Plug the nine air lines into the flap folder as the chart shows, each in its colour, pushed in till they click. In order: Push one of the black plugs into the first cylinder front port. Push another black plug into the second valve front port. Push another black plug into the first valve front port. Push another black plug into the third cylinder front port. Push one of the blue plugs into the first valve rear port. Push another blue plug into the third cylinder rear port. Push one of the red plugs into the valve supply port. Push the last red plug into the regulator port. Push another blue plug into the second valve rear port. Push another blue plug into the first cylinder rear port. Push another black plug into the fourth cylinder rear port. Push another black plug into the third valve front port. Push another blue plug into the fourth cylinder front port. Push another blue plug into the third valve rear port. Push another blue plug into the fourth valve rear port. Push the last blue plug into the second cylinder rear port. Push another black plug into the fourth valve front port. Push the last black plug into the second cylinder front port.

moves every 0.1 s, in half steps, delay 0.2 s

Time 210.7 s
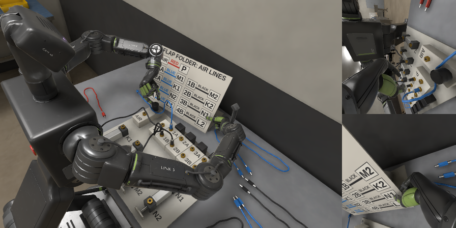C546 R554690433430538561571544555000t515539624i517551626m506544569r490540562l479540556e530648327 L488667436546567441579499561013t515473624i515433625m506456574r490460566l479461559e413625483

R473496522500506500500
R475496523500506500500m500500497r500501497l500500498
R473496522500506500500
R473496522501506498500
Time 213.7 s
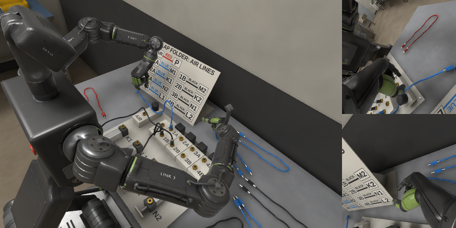C546 R551684424437544564578536552014t515527624i516567625m506544569r490540561l478540554e531642313 L470673466515598487587493548013t515473624i515433625m506456574r490460566l479461559e413611482

R509464409499478474500t500499500i499500500m500499504r500500502l500500502 L483526545531506516500
R508462410501476476500i500499500m500500502 L483532545532506514500
R505464411502476474500t500502500i501500500m500501502r500500502l501499502 L482536544532504514500
R505464411502478474500t500506499i501496499m500501501r500500501l501500500 L483534542532504514500
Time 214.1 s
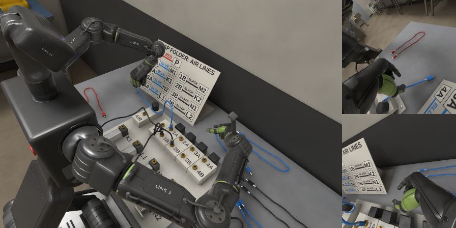C546 R554677403438557554574520564019t515524624i515571625m506543573r490540564l478540558e528638297 L465679477502599510590494543013t515473624i515433625m506456574r490460566l479461559e417610480

R505462411501478476500t500502500i500497500r500500501l500500501 L484534541532504514500
R505462411499476474500t500505499i500494499l500500499 L485538539530504513500
R503466417501478476500t501511497i501489497m500500497r500500497l500500498 L488538536527502511500
R502478448501486486500t500502500i500499500m499500500r500499500l501500500 L491538526516502505500
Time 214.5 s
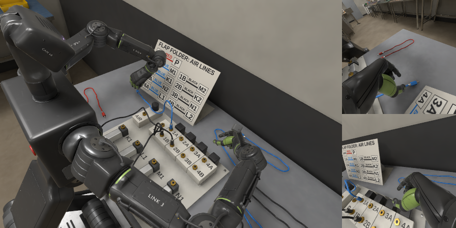C546 R556670383442568544565506576014t515527624i515568625m506544574r490540566l479539560e522633284 L462687487492594534592494539013t515473624i515433625m506456574r490460566l479461559e422612478

Rt500496501i499503501m500500501r500500501l500500501 L492538514
R497498500i499506502 L493538510
L491534508
L492518504
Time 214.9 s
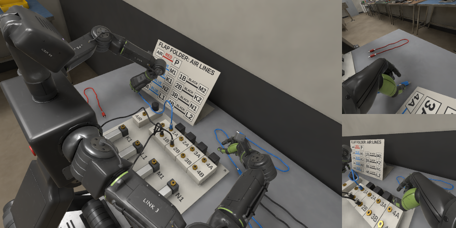C546 R556666373445573540558500581011t515529624i515566625m506544574r490540566l479539559e519629278 L460695492489590543593494537013t515473624i515433625m506456574r490460566l479461559e425617477

L496504499
L498498499
hold
hold
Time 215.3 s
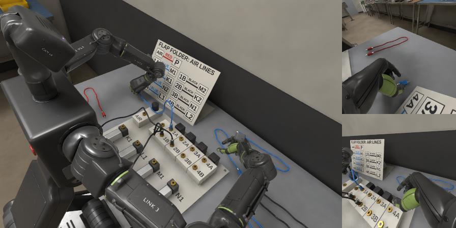C546 R556666373444573540558500581014t515527624i515567625m506544574r490540566l478539560e519629278 L459699493489590543593493537013t515473624i515433625m506456574r490460566l479461559e425620477

hold
hold
hold
R496496502
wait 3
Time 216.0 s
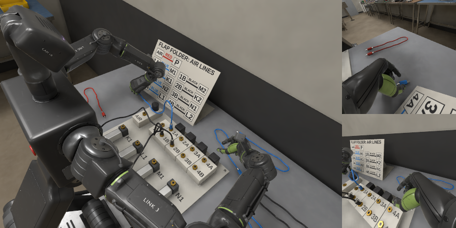C546 R556666373444573540558500581014t515527624i515567625m506544574r490540566l478539560e519629278 L460699493489590543593493537013t515473624i515433625m506456574r490460566l479461559e425620477

L499508504500498500500
L502518507498496499500
L502518504
L500510500500498500500
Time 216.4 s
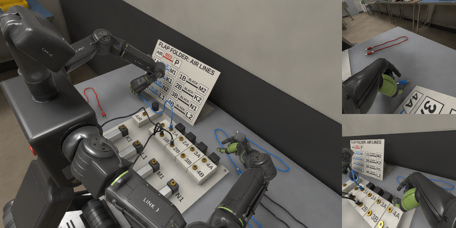C546 R556666374444573540558500581014t515527624i515567625m506544574r490540566l478539560e519629278 L460701494489590543592493538013t515473624i515433625m506456574r490460566l479461559e425621477

L497506500
L496506499
L497504500
hold
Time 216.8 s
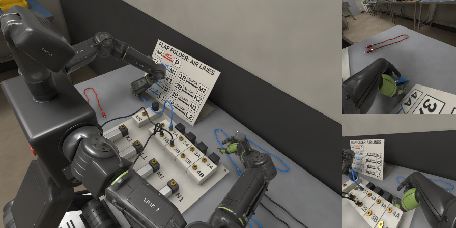C546 R556666374444573540558500581014t515527624i515567625m506544574r490540566l478539560e519629278 L460703494488590542592494540013t515473624i515433625m506456574r490460566l479461559e427623476

hold
Lt500495500i500505500
hold
Lt500495500i501506500
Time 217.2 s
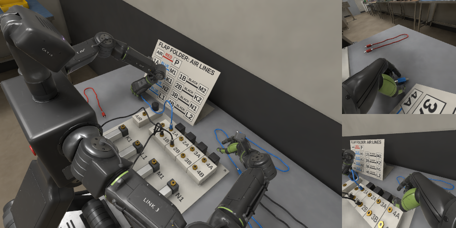C546 R556666374444573540558500581014t515527624i515567625m506544574r490540566l478539560e519629278 L460704494488590542592494539013t515473624i515433625m506456574r490460566l479461559e427624476

Lt500495500i501506500
Lt500496500i501506500
Lt500498500i501506500
Lt500491497i501510497m500500499r500500499l500500499
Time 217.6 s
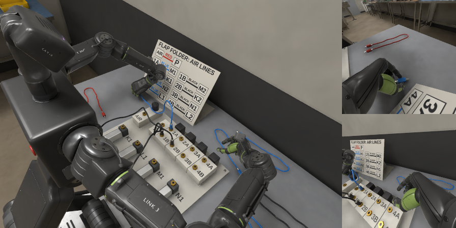C546 R556666374444573540558500581014t515527624i515567625m506544574r490540566l478539560e519629278 L460704494488590542592494539004t515467625i516440626m506456574r490460566l479461559e427624476

Lt502480492i503519491m500500497r500500497l500500497
Lt503470487i505527486
Lm500500497r500500497
Lt503474488m500500497r500500497l501499498
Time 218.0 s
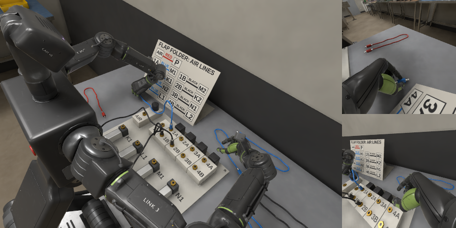C546 R556666374444573540558500581014t515527624i515567625m506544574r490540566l478539560e519629278 L460704494488590542592494539000t515463623i517446624m506456572r490460564l479461558e427624476

Li505523488m500500497l501499498
Lt503473487i505525486m500500497r500500497l501499498
Li505526486m500500497r500499497l500500498
Lm500500497l500500498
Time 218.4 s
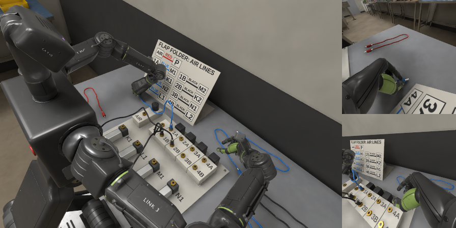C546 R556666374444573540558500581014t515527624i515567625m506544574r490540566l478539560e519629278 L460704494488590542592494539000t516461623i516446624m506456569r490460561l479460555e427624476

Lt502479490i504521488m500500497r500499497l500500498
Lt502484493i503516492m500500497l500499498
Lt501489496i502511495r500499499
Lt501492497i502508496m500500501r500499501l500500501
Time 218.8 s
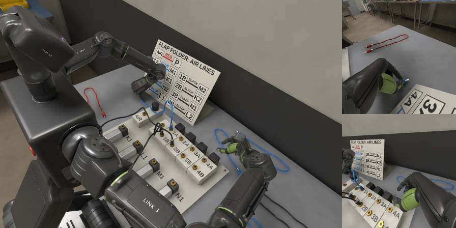C546 R556666373444573540558500581014t515527624i515567625m506544574r490540566l478539560e519629278 L460703494488590543592493540000t516459622i517449623m506456565r490459558l479459553e427623476

R497498500 L498502499t500502500i500498500m500502503r500500502l501502502
Lt499512502i498487502m500501507r500501506l501502505
Lt498515502i497485502m500500509r500501504l500501503
L496502499t498515503l500501503
L496502499t499511501m500500502r500500502l500500502
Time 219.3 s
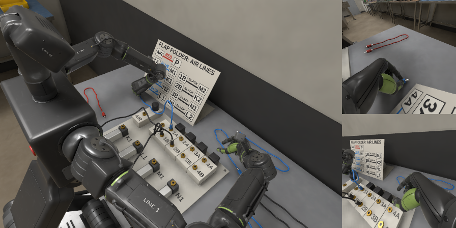C546 R556666374444573540558500581014t515527624i515567625m506544574r490540566l478539560e519630279 L460703494488590542592493539000t516461622i517445624m507457568r490459560l479461554e427623476

Lt500503500m500500501
Lt500499500r500500502l500500502
Lr500500502
Ll500500502
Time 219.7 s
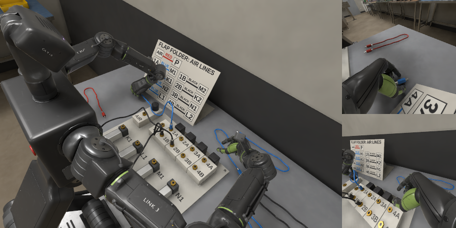C546 R556666374444573540558500581014t515527624i515567625m506544574r490540566l478539560e519629278 L460704494488590542592494539016t515476624i515433625m507457574r490459564l479461558e427624476

hold
L500500500499494502500r500500501
L503504500501486506500
L503504500501486506500
hold
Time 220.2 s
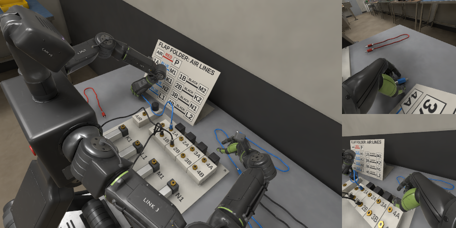C546 R556666373444573540558500581014t515527624i515567625m506544574r490540566l478539560e519629278 L461704494486590542590495542014t515474625i515433625m507457574r490460566l479461560e427624475

hold
L496498499t500498500i500501500
L496498499500500500500t500494500i500505500
hold
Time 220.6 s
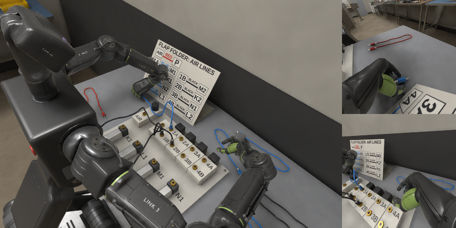C546 R556666374444573540558500581014t515527624i515567625m506544574r490540566l478539560e519629278 L461705494482589541588496547014t515474625i515433625m507457574r490460566l479461560e430627474

Lt500494500i500505500
Lt500494500i500505500
Lt500495500i500505500
Lt500499500
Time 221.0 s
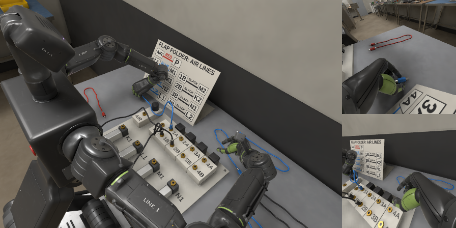C546 R556666373444573540558500581014t515527624i515567625m506544574r490540566l478539560e519629278 L461705494482589541588497547005t515468625i515438625m507457574r490460566l479461560e430627474

Lt501487495i502513495m500500498r500500499l500500499
Lt503475489i505523489m500500497r500500497l501500497
Lt504465484i506531484m500500497
Lm500500497r500500497
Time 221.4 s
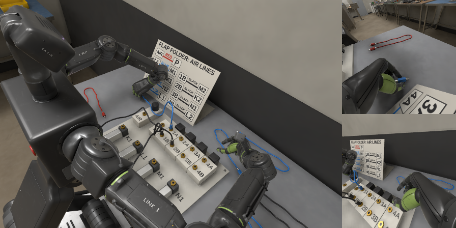C546 R556666373444573540558500581014t515527624i515567625m506544574r490540566l478539560e519629278 L461705494482589541588497547002t515466625i516442625m507457574r490460566l479461559e430627474

Lm500500497r500500497l501500497
Lm500500497
Lm500500497r500500497
L497496500m500500497r500500497l500500498
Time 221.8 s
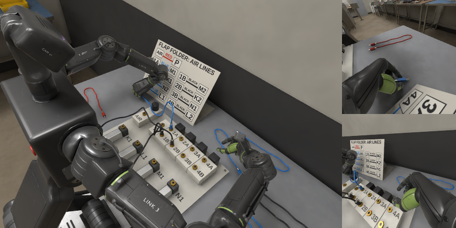C546 R556666374444573540558500581014t515527624i515567625m506544574r490540566l478539560e519629278 L461705494482589541588497547000t512464624i517443625m507456569r490460561l480461555e430627474

L499486502
L499474502m500500497r500499497l500500498
L497454500
L498440496498498499500
